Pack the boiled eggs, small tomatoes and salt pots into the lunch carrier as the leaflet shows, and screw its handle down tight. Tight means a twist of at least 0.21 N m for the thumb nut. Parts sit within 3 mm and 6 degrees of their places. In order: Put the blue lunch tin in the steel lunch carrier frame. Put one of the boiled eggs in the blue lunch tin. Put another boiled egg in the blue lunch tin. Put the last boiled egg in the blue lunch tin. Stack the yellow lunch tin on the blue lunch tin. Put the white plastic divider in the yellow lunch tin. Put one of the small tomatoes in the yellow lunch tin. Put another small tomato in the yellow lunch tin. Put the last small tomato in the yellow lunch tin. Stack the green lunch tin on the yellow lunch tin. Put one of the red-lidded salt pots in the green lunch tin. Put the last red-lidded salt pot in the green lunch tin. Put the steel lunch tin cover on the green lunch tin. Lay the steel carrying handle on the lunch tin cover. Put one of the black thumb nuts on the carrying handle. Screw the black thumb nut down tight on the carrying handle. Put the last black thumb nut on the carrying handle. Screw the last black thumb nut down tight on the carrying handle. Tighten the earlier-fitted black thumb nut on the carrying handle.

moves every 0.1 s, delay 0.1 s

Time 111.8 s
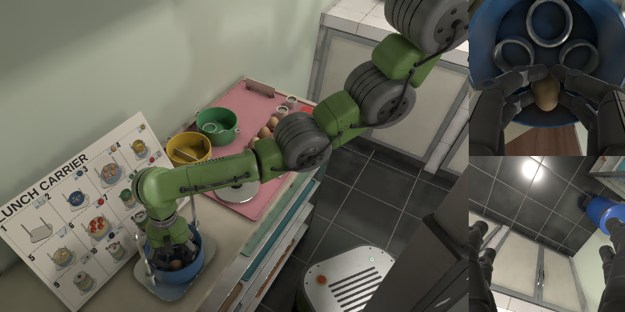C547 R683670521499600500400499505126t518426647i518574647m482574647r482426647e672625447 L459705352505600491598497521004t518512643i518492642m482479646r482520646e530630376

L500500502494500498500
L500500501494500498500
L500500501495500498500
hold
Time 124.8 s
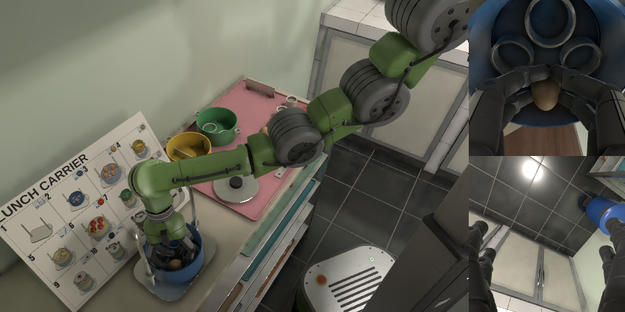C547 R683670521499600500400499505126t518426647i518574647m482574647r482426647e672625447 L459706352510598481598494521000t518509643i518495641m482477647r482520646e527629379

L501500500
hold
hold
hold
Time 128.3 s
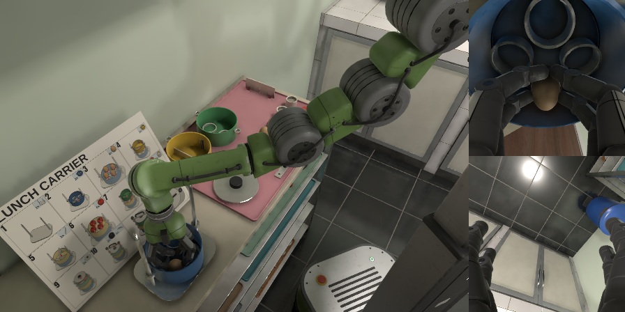C547 R683670521499600500400499505126t518426647i518574647m482574647r482426647e672625447 L459706352510598481598494521002t518511643i518493641m482477647r482521646e527629379

Lt500505502i500493502m500507498r500495499
Lt500504501i500494501m500506498r500496499
Li500495501m500505499r500496499
Lt500503500i500496501m500504499r500497499
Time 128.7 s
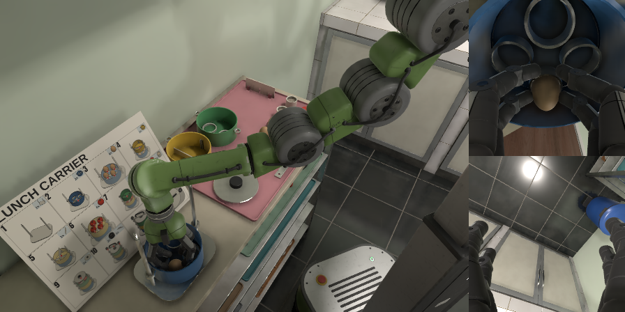C547 R683670521499600500400499505126t518426647i518574647m482574647r482426647e672625447 L459706352510598481598494521017t518517645i518485644m482477646r482522646e527629379

L502500499t500504501i500495502m500501500r500500501
Lt500505502i500494502m500499501r500502501
Lt500504501m500499500e497492499
L501500500i500494502r500502500
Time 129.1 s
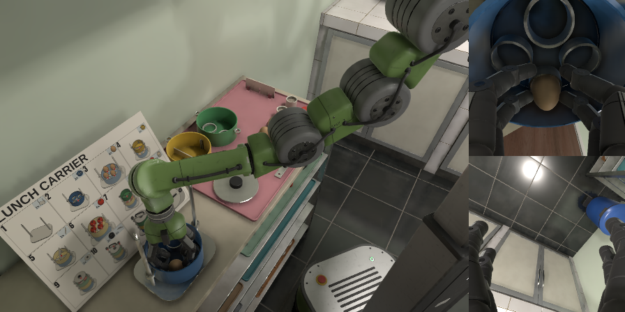C547 R683670521499600500400499505126t518426647i518574647m482574647r482426647e672625447 L459706352510598481598494521025t518522646i518481645m482476647r482523647e527629379

Li500493502
L500496500i500492502
L500491500t500502500i500490502m500499500r500502500
L499487502502500501500t500506500i500488501m500495500r500505500
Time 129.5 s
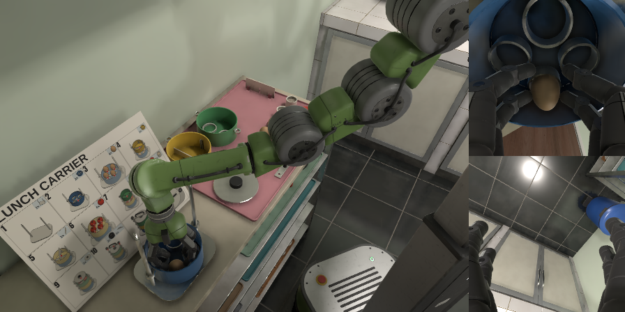C547 R684670521499600500400499505126t518426647i518574647m482574647r482426647e672625447 L459706352510598482598494521031t518524646i518477646m482475647r482525647e527628379

L501486504505499502500i500495499
L501483506509499505500i500499499
L501481507511500506500
L501483507510500506500
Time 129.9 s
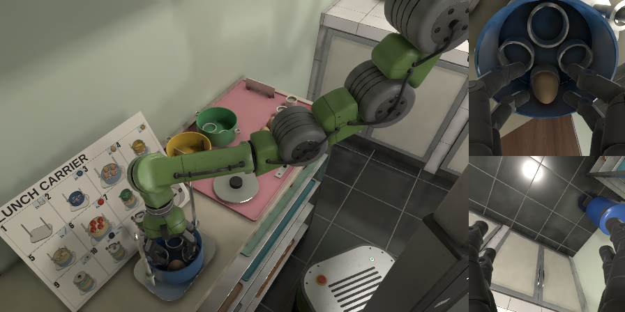C547 R683670521500600500400500505126t518426647i518574647m482574647r482426647e672625447 L459700354507599488598496521045t518530646i518469647m482471647r482529647e530629378

L501487505508500504500
L501493503505500502500
hold
hold
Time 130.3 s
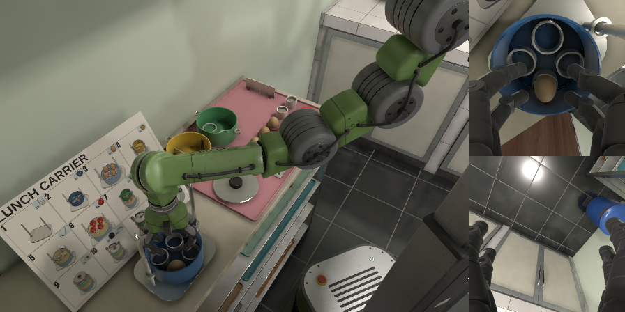C547 R684670521499600500400499505126t518426647i518574647m482574647r482426647e672625447 L458695357500600499598500521045t518530646i518469647m482470647r482530647e533629377

hold
L503497494500506500500t500502500i500498500m500497500r500503500
L505494490500513500500t500504500i500497500m500496500r500504500
L505493487501518500500
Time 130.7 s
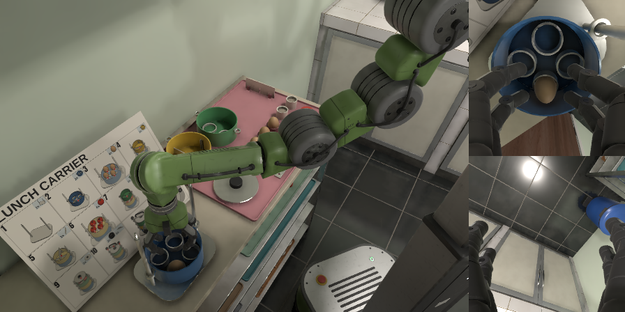C547 R683670521499600500400499505126t518426647i518574647m482574647r482426647e672625447 L458695356500600500598500518045t518530646i518469647m482470647r482530647e533629377

L505493487501518500500i500498500
L506493488500518500500
L506493488500518500500
L506494488500518500500
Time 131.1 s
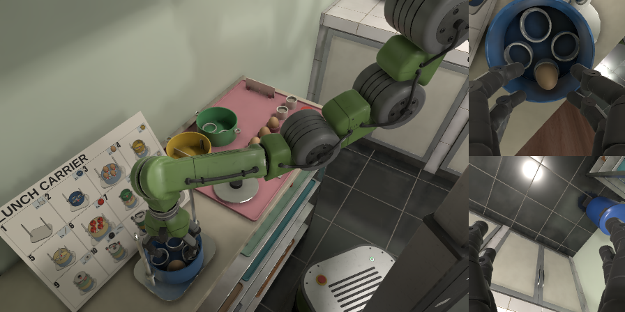C547 R683670521499600500400499505126t518426647i518574647m482574647r482426647e672625447 L460692351500600500600500492051t518534646i518467646m482467647r482533647e534628375

L507494490500518500500
L508495492500518500500
L508495494500518500500
L507496496500518500500
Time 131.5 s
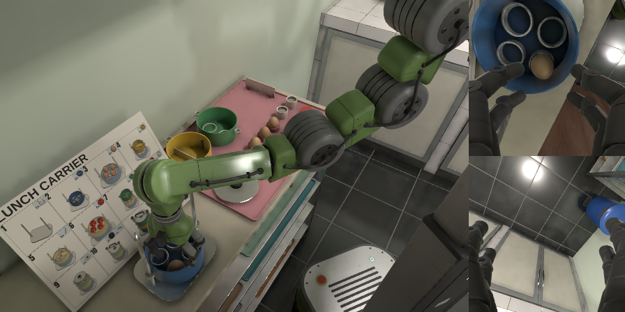C547 R683670521499600500400499505126t518426647i518574647m482574647r482426647e672625447 L463690348500600500594500466051t518534646i518467646m482467647r482533647e535627374

L506497498500519500500
L506498499500518500500
L506498500500518500500
L507499501500518500500
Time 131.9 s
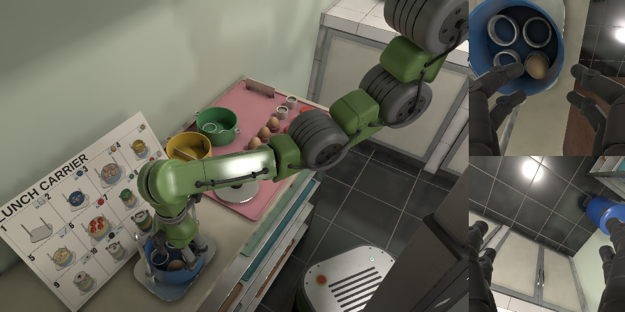C547 R683670521499600500400499505126t518426647i518574647m482574647r482426647e672625447 L465689347500600500582500443051t518534646i518467646m482467647r482533647e537627374

L507498501500518500500
L507498502500518500500
L507499502500518500500
L507499503500518500500
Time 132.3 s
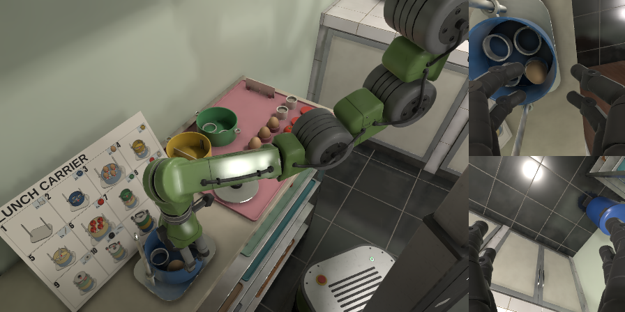C547 R683670521499600500400499505126t518426647i518574647m482574647r482426647e672625447 L468688347500600500564500423051t518534646i518467646m482467647r482533647e540627375

L507499503500518500500
L507499504500518500500
L506499504500518500500
L506499504500516500500
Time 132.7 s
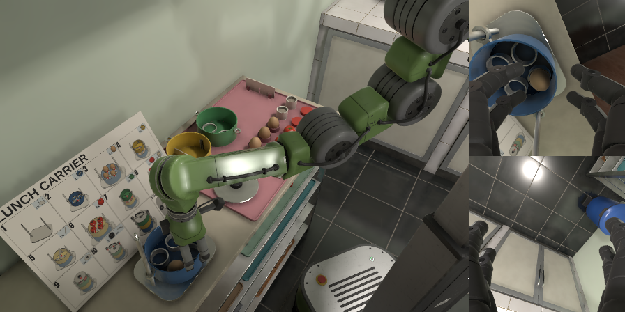C547 R683670521499600500400499505126t518426647i518574647m482574647r482426647e672625447 L470688349500600500542500409051t518534646i518467646m482467647r482533647e542627376

L505499503500513500500
L504500501500507500500
L502500500
hold
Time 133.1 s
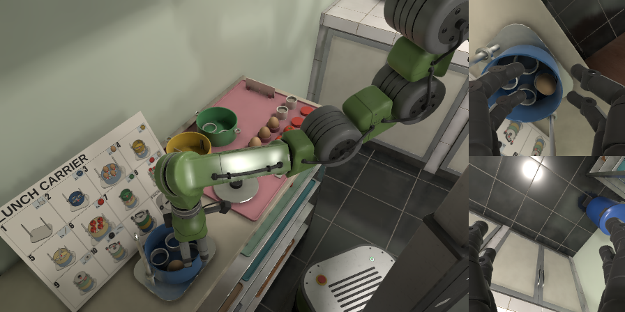C547 R683670521499600500400499505126t518426647i518574647m482574647r482426647e672625447 L472688350500600500525500403051t518534646i518467646m482467647r482533647e544627377

hold
L499499499500493500500t500495500i500505500m500505500r500495500
L497499498500485500500t500490500
L495500498500482500500t500495500i500505500m500505500r500495500
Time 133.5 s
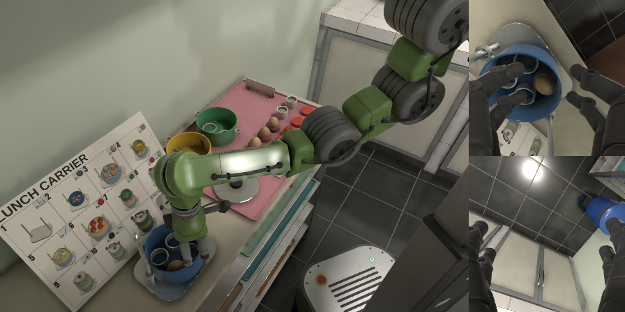C547 R683670521499600500400499505126t518426647i518574647m482574647r482426647e672625447 L472688350500600500531500405047t518531646i518468647m482468647r482532647e544627377

L496500498500481500500t500495500i500505500m500505500r500495500
L496500498500481500500i500505500m500505500r500495500
L496499498500480500500i500503499m500503499r500496499
L496499498500481500500t500497499i500503499m500503499r500496499
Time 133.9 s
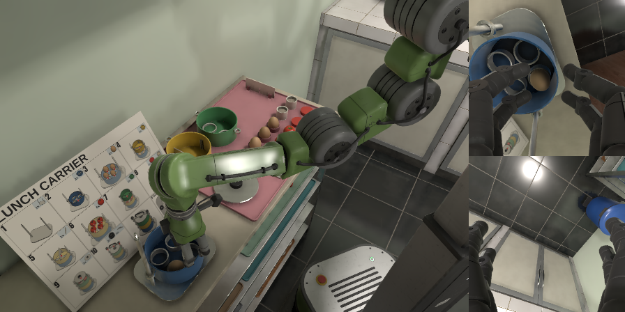C547 R683670521499600500400499505126t518426647i518574647m482574647r482426647e672625447 L469689350500600500556500417035t518525646i518474647m482474647r482526647e542627376

L496499498500481501500t500499500i500502500m500502500
L496500499500481501500t500498500i500503500m500503500r500497500
L495499499500481500500r500498500
L495499499500481500500t500501501i500500501m500500501r500501501
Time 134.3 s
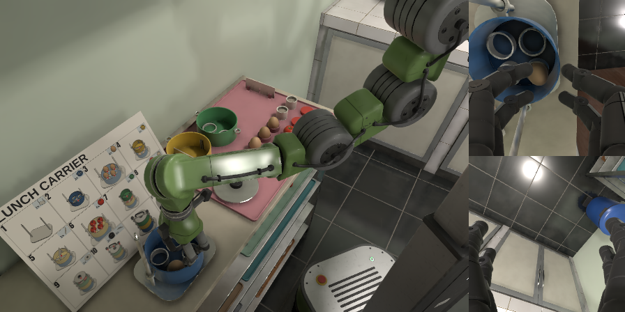C547 R683670521499600500400499505126t518426647i518574647m482574647r482426647e672625447 L467689349500600500576500435030t518523646i518477646m482477646r482522646e540628375

L495499498500481500500
L496500499500481500500t500501500
L496499499500481500500i500499500m500499500r500501500
L497500500500481500500
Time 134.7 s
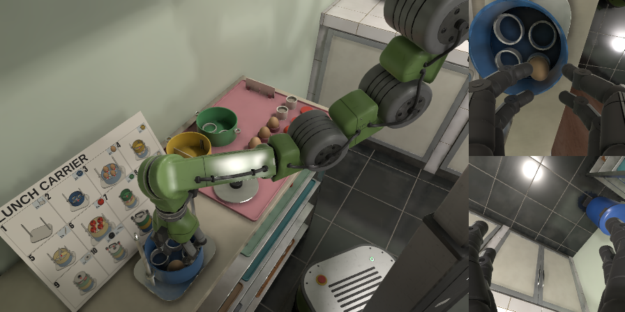C547 R683670521499600500400499505126t518426647i518574647m482574647r482426647e672625447 L465689349500600500591500459031t518524647i518476647m482476647r482523647e537628375

L496500500500481501500
L495501501498481501500
L494502503496481502500
L494503505495482502500
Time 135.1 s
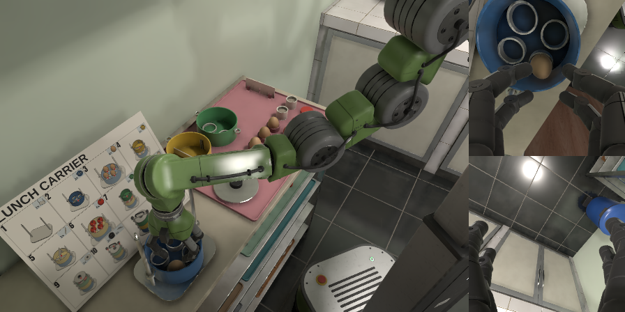C547 R683670521499600500400499505126t518426647i518574647m482574647r482426647e672625447 L462689349500600498599500485032t518524646i518476647m482476647r482524647e536629375

L494505506494483501500
L494506506494484501500
L496509505494485501500
L498514503495489501500
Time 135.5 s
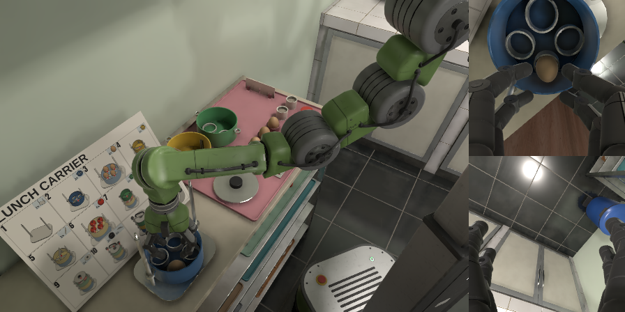C547 R683670521499600500400499505126t518426647i518574647m482574647r482426647e672625447 L459692351500599490600501510032t518524646i518476647m482476647r482524647e534630377

L500518501496493501500
L501518500
L501514500499498501500
L501508500499499500500
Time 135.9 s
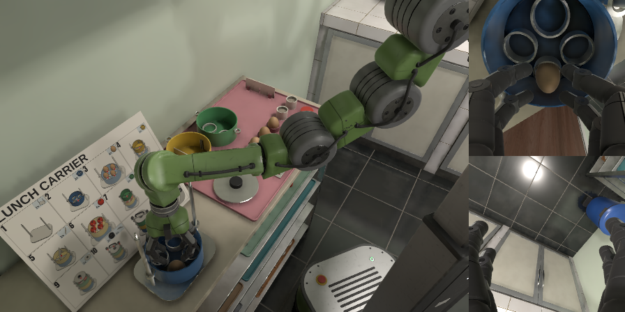C547 R683670521499600500400499505126t518426647i518574647m482574647r482426647e672625447 L459699352501599485598502519032t518524646i518476647m482476647r482524647e534632379

hold
hold
hold
L502502499500500501500
L502506498
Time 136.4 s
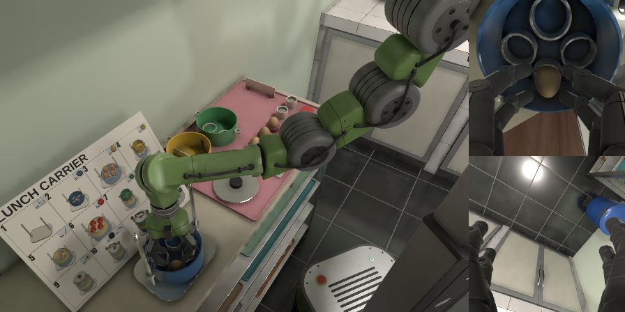C547 R683670521499600500400499505126t518426647i518574647m482574647r482426647e672625447 L459700352501599484598502520032t518524646i518476647m482476647r482524647e533632379

L503508497
L502507497
L502508498
L502507498
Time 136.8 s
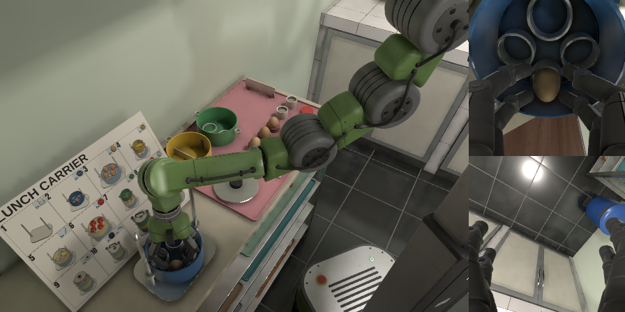C547 R683670521499600500400499505126t518426647i518574647m482574647r482426647e672625447 L459703351500599484598503520032t518524646i518476647m482476647r482524647e534633379

L502505499
L502503499
L502502500r500501500
hold
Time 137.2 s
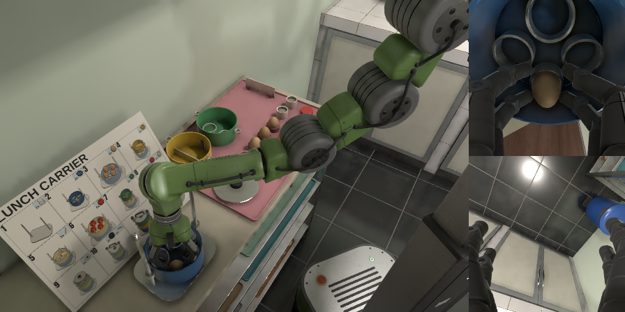C547 R683670521499600500400499505126t518426647i518574647m482574647r482426647e672625447 L459706351501599484598503520032t518524646i518476647m482476647r482523647e534634379

hold
Lr500502500
Lt500498500i500503500m500503500r500498500
Lt500492500i500509500m500509500r500492500
Lt500496500i500503499m500504499r500498500
Lt500498499i500505498m500506498r500495498
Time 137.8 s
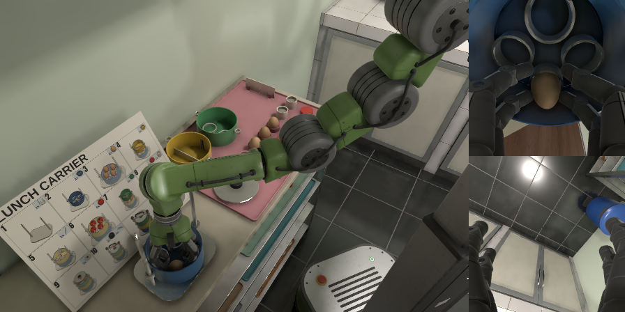C547 R683670521499600500400499505126t518426647i518574647m482574647r482426647e672625447 L460706351501599484598503520027t518521646i518478647m482477647r482522647e534634379

Lt500497497i500508496m500512495r500489495
Lt500493497i500513495m500517494r500484494
Li500510496m500517494
hold
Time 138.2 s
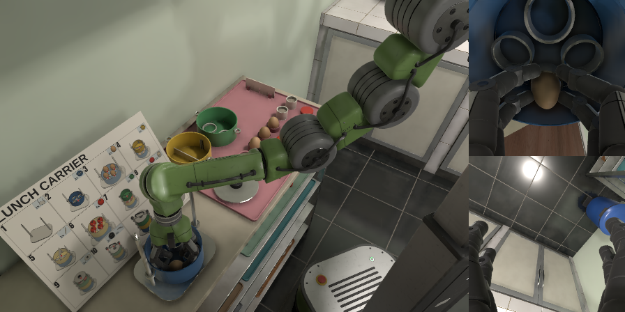C547 R683670521499600500400499505126t518426647i518574647m482574647r482426647e672625447 L460706351501599484598503520012t518516644i518488643m482478646r482521646e534634379

Li500501500
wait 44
L501498499t500502500i500499500m500514495r500487496
L501497500i500497501m500513496r500488497
L500497500498499498500t500503501m500512496r500489497
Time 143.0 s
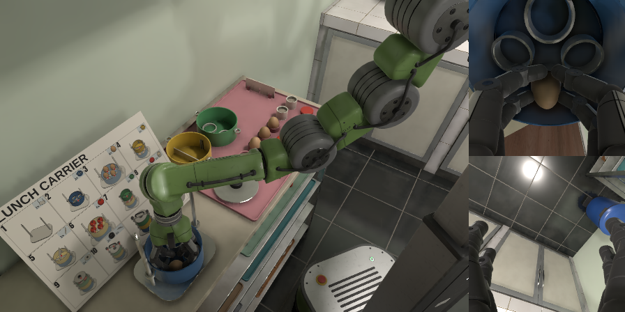C547 R683670521499600500400499505126t518426647i518574647m482574647r482426647e672625447 L460706351500599484598503520004t518512643i518492642m482478646r482521646e534634379

L500499501497499496500i500497502m500511497r500490497
L499499502496499495500t500502501i500497501
L498499502496499495500m500510497r500491497
L498499501497499496500
